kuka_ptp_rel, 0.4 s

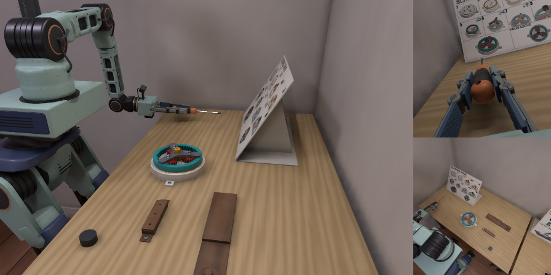R joints -95 79 -1 94 -89 85 -7, 276 454 49, 99 7 -8, 7 -100 0, 31. Torso joints 384. Base. Camera 600 -701 466, -17 89 -42, 98 19 -1

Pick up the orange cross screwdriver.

PTP_REL {A1 0.06, A2 -0.50, A3 0.08, A4 0.43, A5 -0.05, A6 0.08, A7 -0.07}
GRIP(20.1)
SET_torso({t1 37.7})
